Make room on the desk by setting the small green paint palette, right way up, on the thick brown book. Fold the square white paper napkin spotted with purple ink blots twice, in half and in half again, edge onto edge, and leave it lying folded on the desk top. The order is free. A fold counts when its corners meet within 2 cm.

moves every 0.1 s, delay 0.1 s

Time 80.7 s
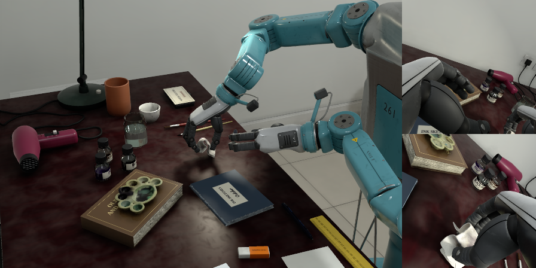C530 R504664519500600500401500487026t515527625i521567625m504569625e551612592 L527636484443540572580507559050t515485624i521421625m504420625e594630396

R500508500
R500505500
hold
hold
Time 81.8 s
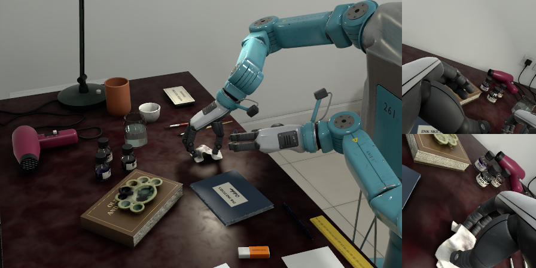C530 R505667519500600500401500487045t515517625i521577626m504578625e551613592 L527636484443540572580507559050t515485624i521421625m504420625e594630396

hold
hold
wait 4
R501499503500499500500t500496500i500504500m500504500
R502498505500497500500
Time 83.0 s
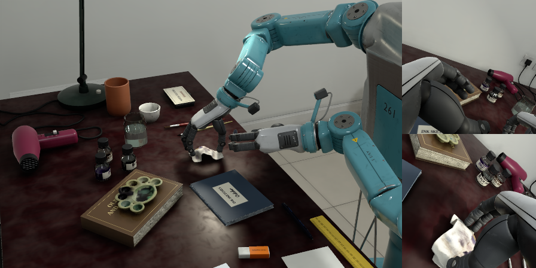C530 R505667521501600500402501483057t515511625i521583625m504583625e553612595 L527636484443540572580507559050t515485624i521421625m504420625e594630396

R500505500
R500505500
R500503500
hold
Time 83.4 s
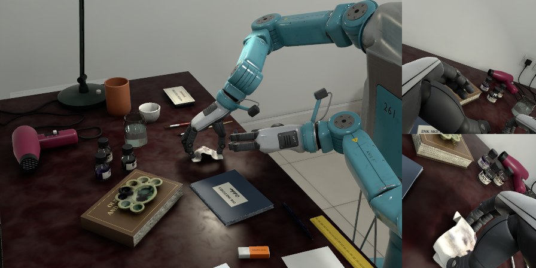C530 R505669521500600500402501483057t515511625i521583625m504583625e553612595 L527636484443540572580507559050t515485624i521421625m504420625e594630396

hold
R501503500500499500500t500507500i500494500m500495500
Rt500512500i500489500m500489500
Rt500512500i500488500m500488500
Rt500511500i500488500m500488500
Rt500511499i500488500m500489500
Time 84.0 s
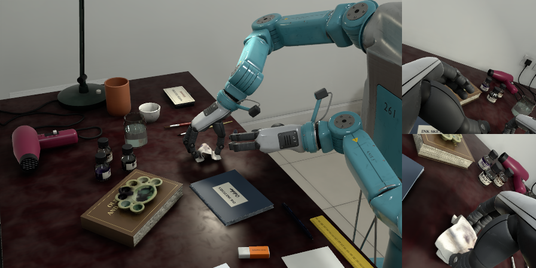C530 R505669521500600500402500482040t515519625i521573625m504573625e553612595 L527636484443540572580507559050t515485624i521421625m504420625e594630396

Rt500511499i500488500m500489500
Rt500512500i500495500m500495500
R500504500i500495500m500495500
Rt501500499i500497499m500499500
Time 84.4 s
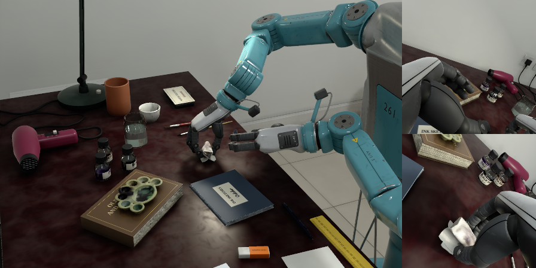C530 R505669521500600500402500482013t515532625i521560626m504561625e553612595 L527636484443540572580507559050t515485624i521421625m504420625e594630396

Rt501504498i499492498m500496499
Rt501509497i499490498m500495499
Rt501509498
hold
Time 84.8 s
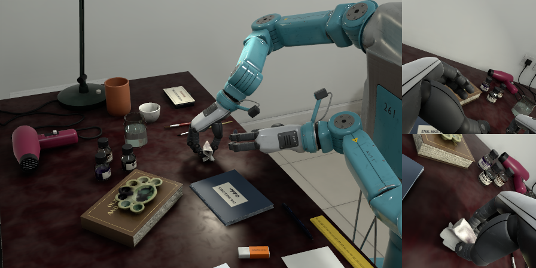C530 R505669521500600500402500482002t515537623i521552624m504555624e553612595 L527636484443540572580507559050t515485624i521421625m504420625e594630396

Rt501506498i500496498m500498499
Rm500498500
Rt501504499i500497499m500499500
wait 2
Rt500503499i500498499
Rt500502500i500498500m500500501
Rt500501500i500499500m500501501
Rt500501500
Rt500501500
Rt500500501
hold
Rt500502500m500500501 Lt500495500i500505500m500505500
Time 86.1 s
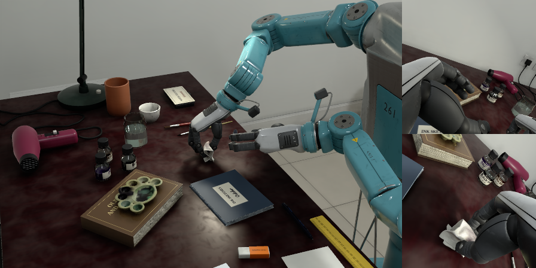C530 R505669521500600500402500482001t515537624i521552625m504554624e553612595 L527636484443540572580507559050t515485624i521421625m504420625e594630396

Ri500498499m500499500
Rt500502499i500497500 Li500505500m500505500
Rm500499500 Lt500496500i500502500m500501500
Rt500503499 Lt500499500m500501500
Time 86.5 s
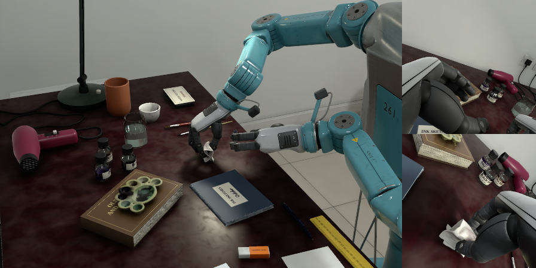C530 R505669521500600500402500482001t515537624i521551625m504553625e553612595 L527636484443540572580507559040t515481624i521426625m504426625e594630396

Lt500497500i500502500m500501500
R501501501i500498499m500499500 Lt499500500i500501500
R501497501
R500493500499499500500 Lt500501500i500499500
R499489500498499500500
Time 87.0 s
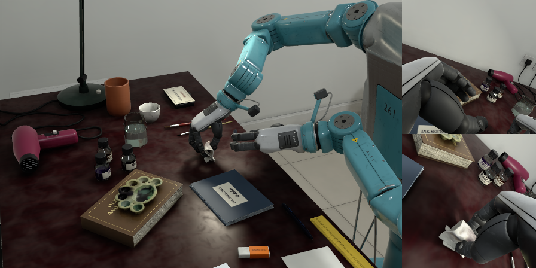C530 R505668521500600500402500482000t515536624i521551625m504552625e553612595 L527636484443540572580507559037t515479624i521428625m504427625e594630396

R498488501495497498500 L497502504
R496488502491494497500 L492507512499500500500
R495489503488491496500 L488512519
R495490503487490496500 L486514523e491505524
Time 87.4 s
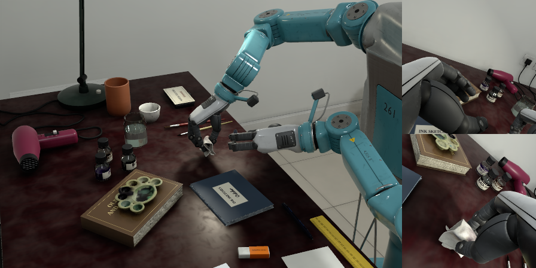C530 R504663521504600491403501475000t515536624i521551625m504552625e556607600 L525638487443540572580508559038t515479624i521427625m504427625e593632401

R494490503486491496500 L485514523e491504525
R494490503486491495500 L484514523e492504525
R494491503487492496500 L485515523e493505526
R495493502490493497500 L485514523500499500500e493504527
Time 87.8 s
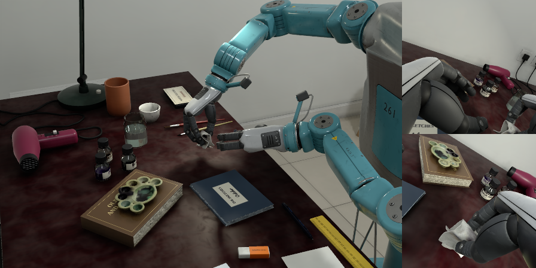C530 R502659522513595473408501462000t515536624i521551625m504552625e560602604 L518644497443541572580508559038t515479624i521427625m504427625e589633411

R497496501494496498500 L486512521e495503524
R498498500497498499500 L489509516e497501519
R500499500 L494506510e498501511
L498503504
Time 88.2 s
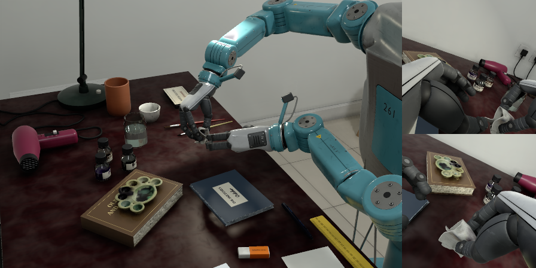C530 R501657522516593466410500457000t515536624i521551625m504552625e561602604 L513648505443540571580508560038t515479624i521427625m504427625e587634420

hold
hold
hold
L495504507
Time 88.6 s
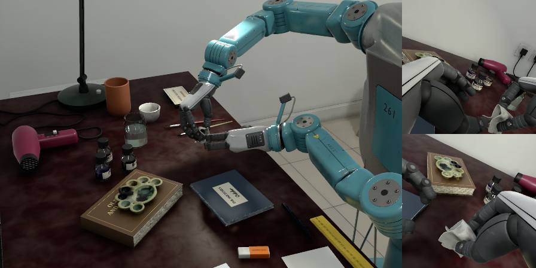C530 R502657522516593466410500457000t515536624i521551625m504552625e561602605 L513649506443541571580508560038t515479624i521427625m504427625e587634420

L490508513500501501500
L489509516
L491508515
L493507513501500500500e504506518
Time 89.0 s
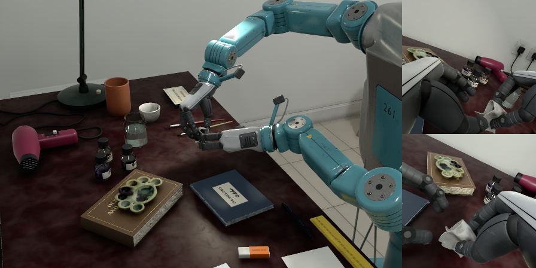C530 R501657522517593466410500457000t515536624i521551625m504552625e561602605 L508652512443540572580509559038t515479624i521427625m504427625e587635427

L495506511e505507516
L496504509e503504513
L497503508
L498502505
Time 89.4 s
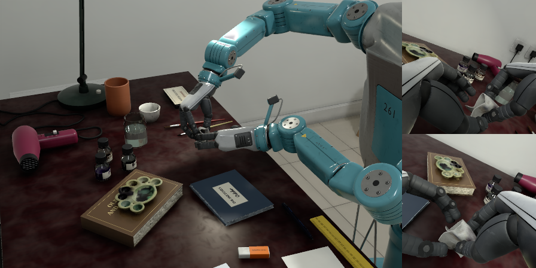C530 R501657522517593466410500457000t515536624i521551625m504552625e561602605 L507654516443539572580508559038t515479624i521427625m504427625e588637433

hold
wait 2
Lt500495500i500505500m500505500
hold
Lt500495500i500505500m500505500
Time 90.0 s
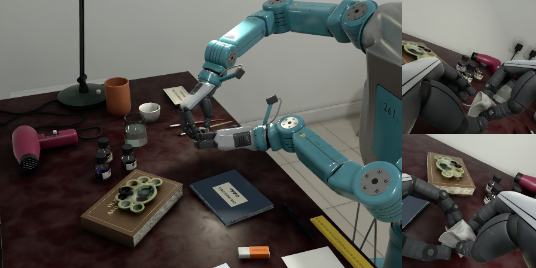C530 R502657522517593466410500457000t515536624i521551625m504552625e561602605 L506654516443539572580508559033t515477625i521429625m504429625e588637433

Lt500495500i500505500m500505500
Lt500496500i500505500m500505500
Lt500496500i500505500m500505500
Lt500496500i500505500m500505500
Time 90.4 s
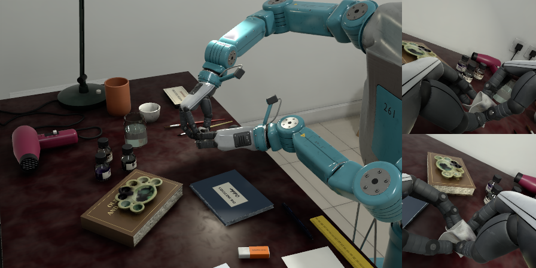C530 R502657522517593466410500457000t515536624i521551625m504552625e561602605 L506654516443539572580508559022t515472625i521435625m504435625e588637433

Lt500496500i500505500m500505500
Lt500495500i500506500m500505500
Lt499495500i500506500m500505500
Lt499495500i500506500m500505500
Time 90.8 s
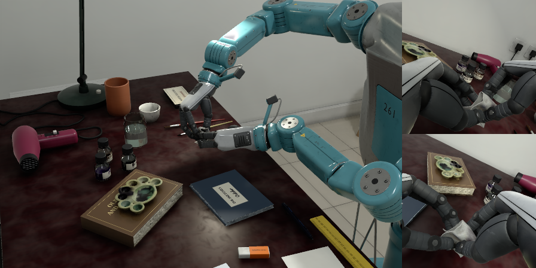C530 R502657522517593466410500457000t515536624i521551625m504552625e561602605 L506654516443539572580508559011t516467625i521441626m504441625e588637433

Lt500495500i500506500m500505500
Lt500495500i500506500m500505500
Lt500495500i500507499m500506500
Lt500493500m500506500
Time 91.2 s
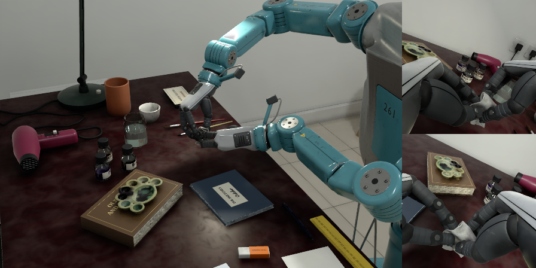C530 R502657522517593466410500457000t515536624i521551625m504552625e561602605 L506654516443539572580508559000t515462625i521448626m504448626e588637433

hold
Lt501492497i499506498m500502498
Lt501490496i499508497m500503497
hold
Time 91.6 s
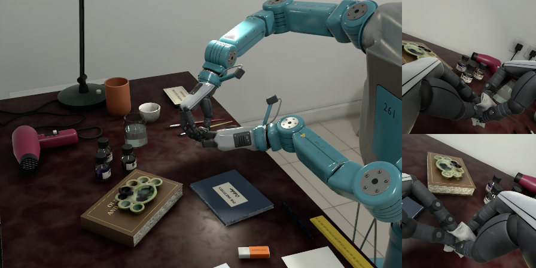C530 R502657522517593466410500457000t515536624i521551625m504552625e561602605 L506654516443539572580508559000t515461626i522448626m504450627e588637433

hold
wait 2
Rt501502499i500499499m500501500
Rt500496500i500508501m500509501
Rt500489500i500515501m500516500
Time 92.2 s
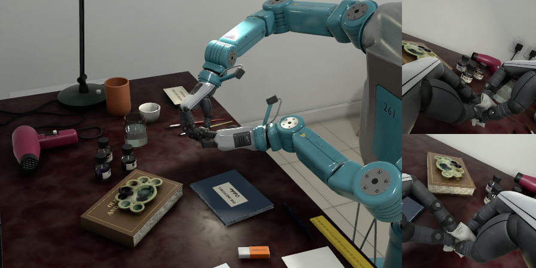C530 R502657522517593466410500457003t515536624i521553625m504555625e561602605 L506654516443539572580508559000t515462625i522450626m504450625e588637433

Rt500487501i500517501m500512500
Ri500513499m500511500
Rt500495500
hold
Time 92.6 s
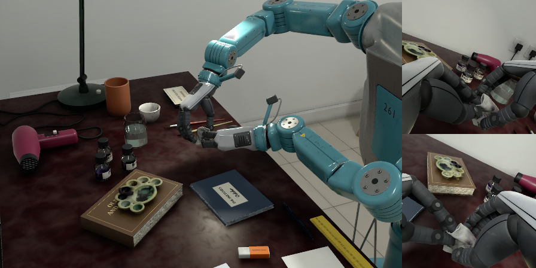C530 R502657522517593466410500457032t515523625i521570625m504570625e561602605 L506654516443539572580508559000t515462625i522450626m504451625e588637433

hold
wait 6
R500498501
R499494503
R499490504
